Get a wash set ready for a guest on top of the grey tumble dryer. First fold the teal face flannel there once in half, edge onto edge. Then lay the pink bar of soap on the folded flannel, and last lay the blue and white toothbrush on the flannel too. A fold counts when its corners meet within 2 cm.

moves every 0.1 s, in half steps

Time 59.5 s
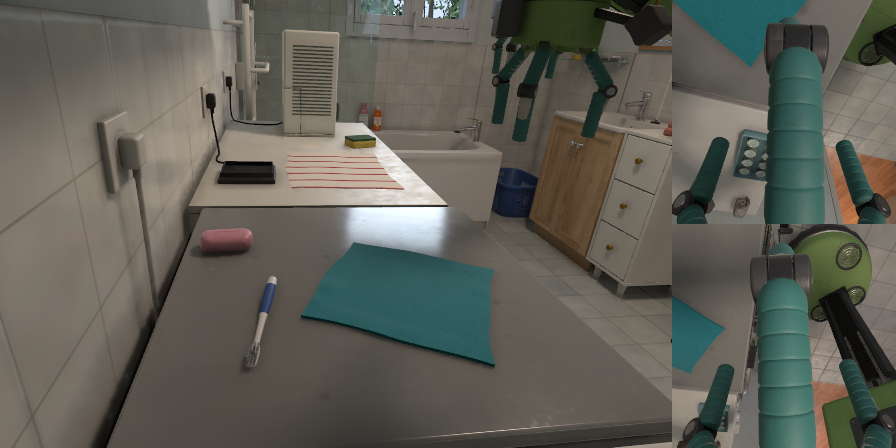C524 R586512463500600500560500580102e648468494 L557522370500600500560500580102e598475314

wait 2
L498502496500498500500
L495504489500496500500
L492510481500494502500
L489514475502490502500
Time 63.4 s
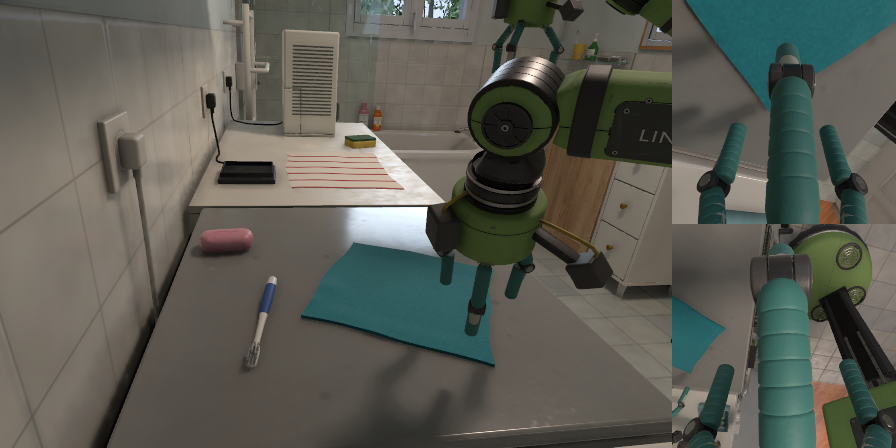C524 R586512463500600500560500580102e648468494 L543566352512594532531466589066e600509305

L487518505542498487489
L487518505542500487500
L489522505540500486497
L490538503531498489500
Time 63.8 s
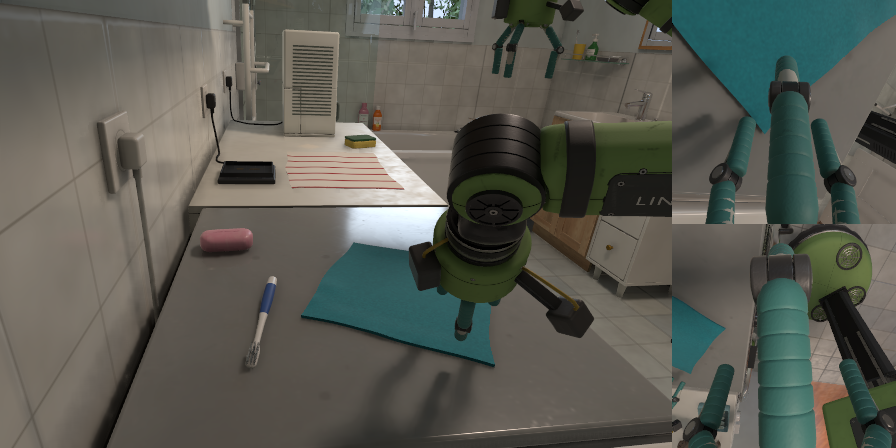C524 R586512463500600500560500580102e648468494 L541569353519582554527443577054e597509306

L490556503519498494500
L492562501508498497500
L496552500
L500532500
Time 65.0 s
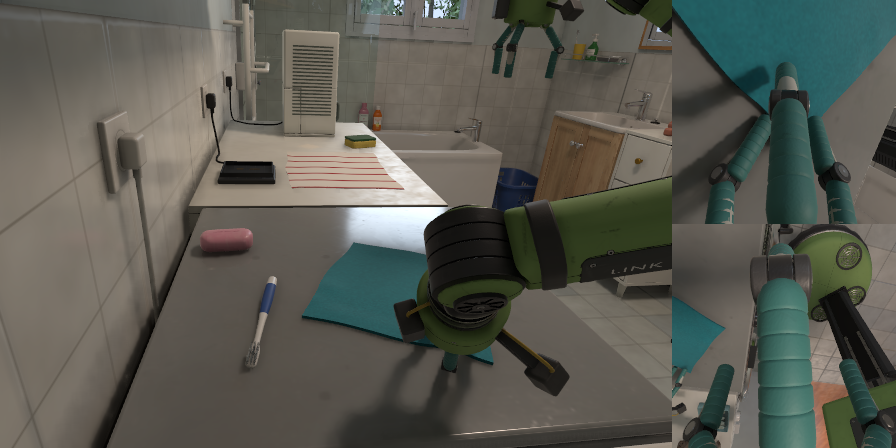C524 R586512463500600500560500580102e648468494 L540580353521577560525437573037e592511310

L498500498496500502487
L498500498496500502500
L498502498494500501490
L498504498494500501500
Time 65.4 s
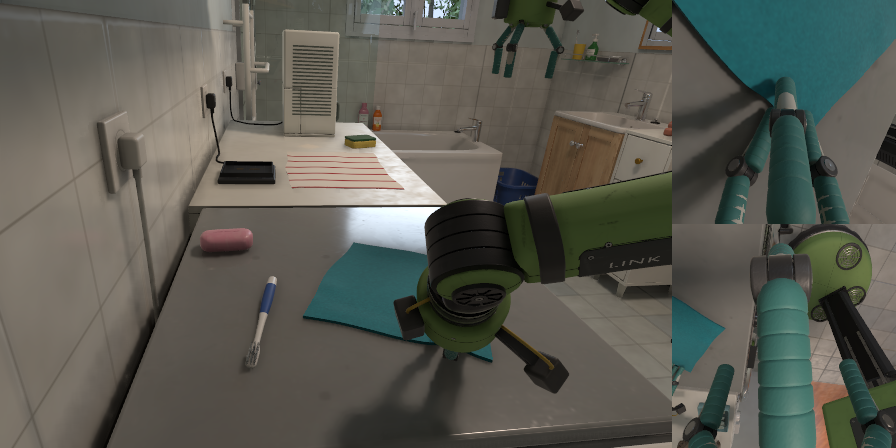C524 R586512463500600500560500580102e648468494 L540580353521579557526439575020e592510310

L500502498494500501490
L500504498
L500502498496500502493
L500504498496498504500
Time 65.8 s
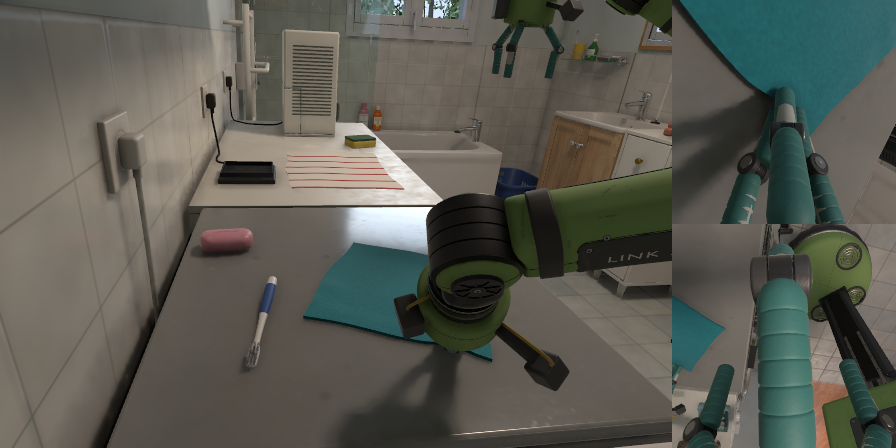C524 R586512463500600500560500580102e648468494 L540581353520581555526441577008e593510309

L500502500496500504500
L500502500496500502500
L500500500496500500500
L499490506485500504500
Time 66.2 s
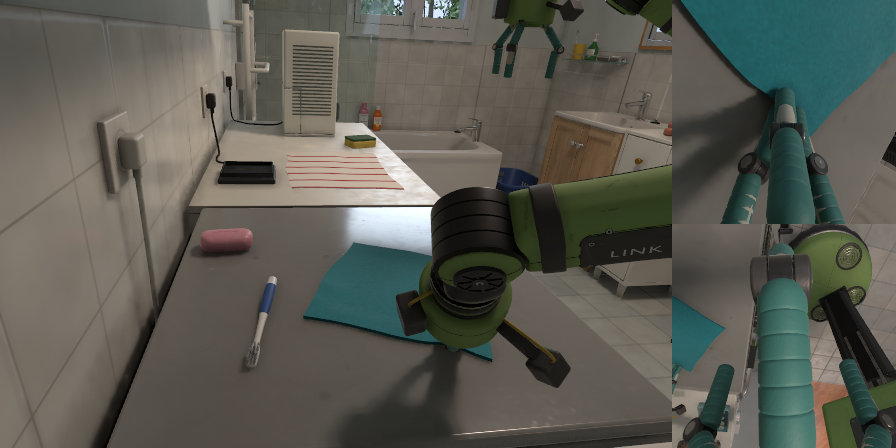C524 R586512463500600500560500580102e648468494 L540581353519583553527444578008e593510309

L501476512471500509500
L502464520462500514500
L505460525458500515500
L506466523456500515500
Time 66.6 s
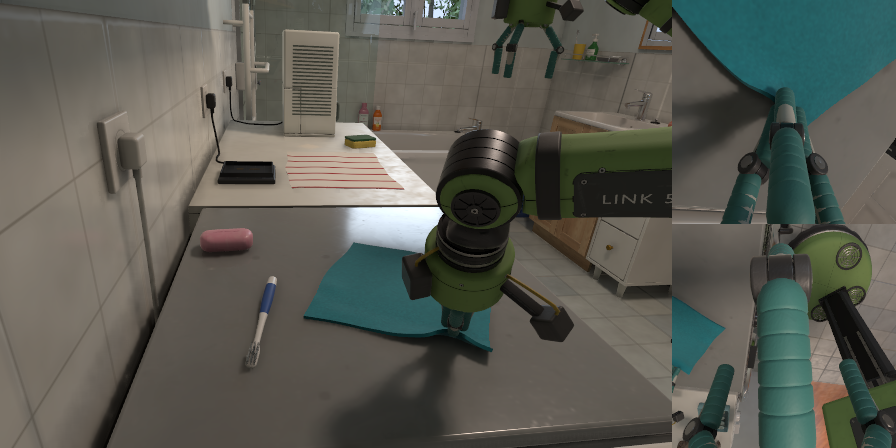C524 R586512463500600500560500580102e648468494 L540576355513592536530461587008e595509307

L506472523456500515500
L508478523456500515500
L509478525458500515500
L509478525458500515500
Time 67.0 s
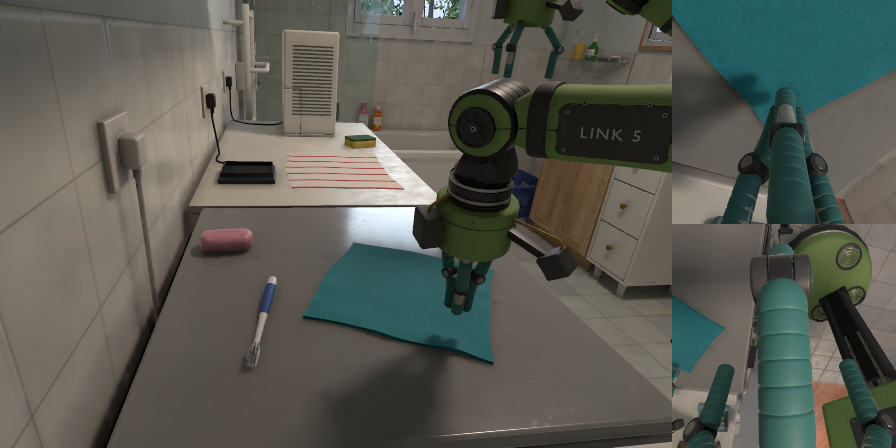C524 R586512463500600500560500580102e648468494 L541571359504599511532488594008e593508309

L511480527458500513500
L511482527456500513500
L511484529456500513500
L513486532456500515500
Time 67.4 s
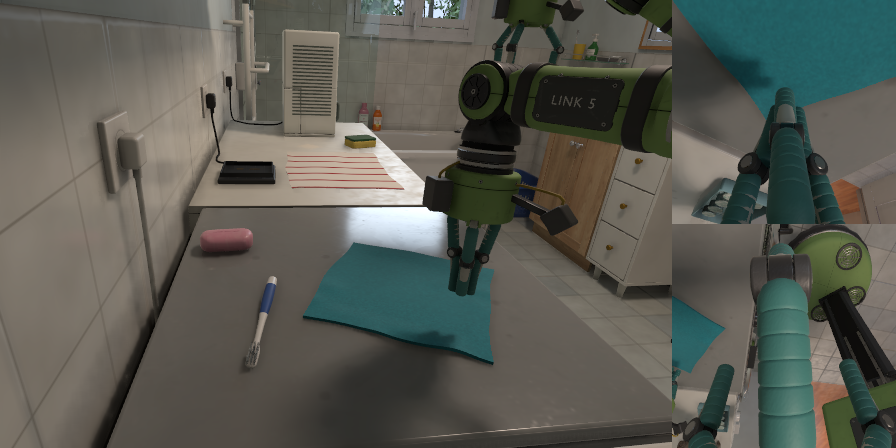C524 R586512463500600500560500580102e648468494 L543568363497599489532512594008e585509315

Re500500500 L514490536458500515500e441500562
L516492538458500515500
L514494540458500515500
L516496540456500513500
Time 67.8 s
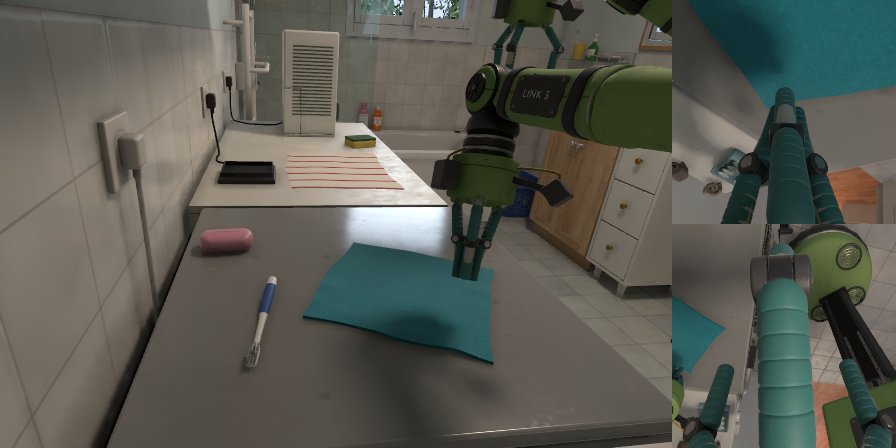C524 R586512463500600500560500580102e648468493 L546566370487591461529541586008e575509326

L517498542456500513500e441500596
Re500498500 L519500542458500513500e446478609
L517500544458500515500e451458617
Re500502500 L520506553460500514500e457458634
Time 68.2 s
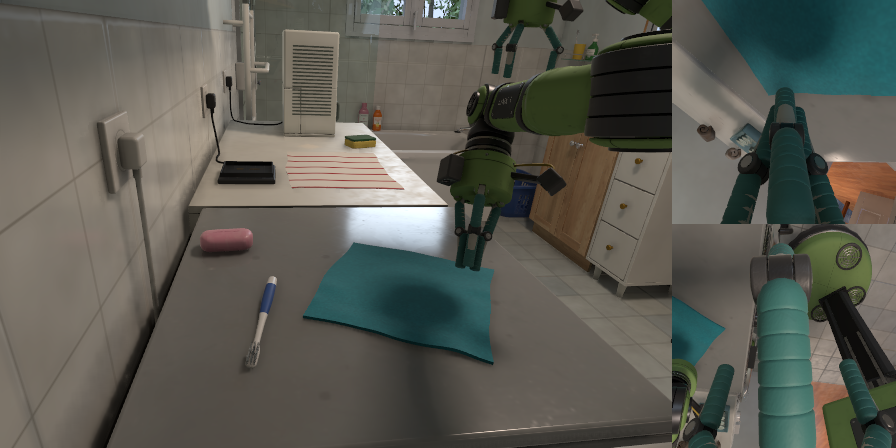C524 R586512463500600500560500580102e648468494 L549566378480577440525564573008e566506344

L527514563464500512500e467472649
L530522570469500511500e478490646
L529522566473500511500e490494640
L519516544481500506500e498498594
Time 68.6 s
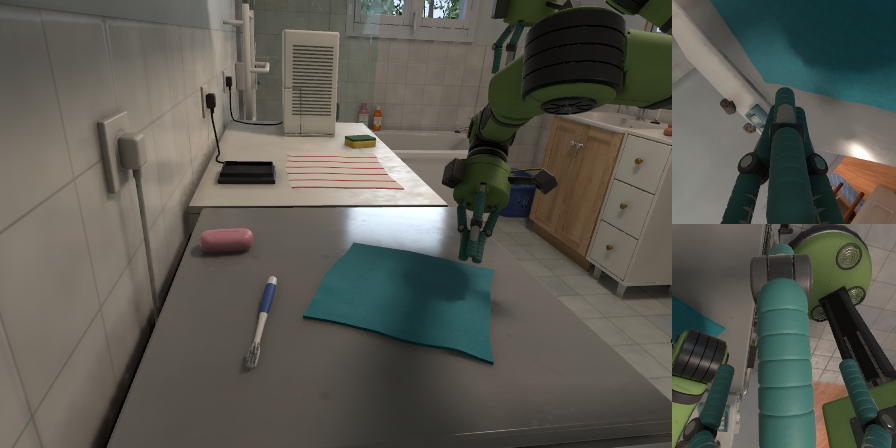C524 R586512463500600500560500580102e648468494 L553569389475561425520579558008e561503369

L512510521e501500546
L503502506e501502512
hold
hold
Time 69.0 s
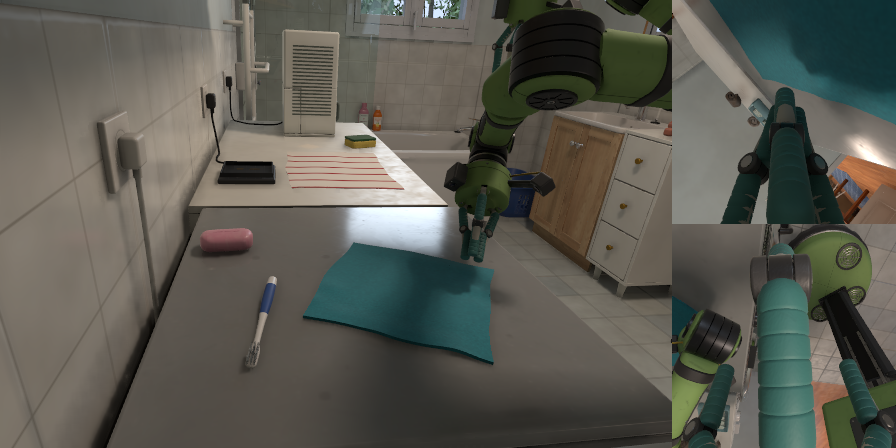C524 R586512463500600500560500580102e648468494 L555570392474558423519582555008e561503376

L490496481515500496506e501478456
L484492460529500491518e506460412
L478488443540500486500e513460369
L481488439544500485515e524474356
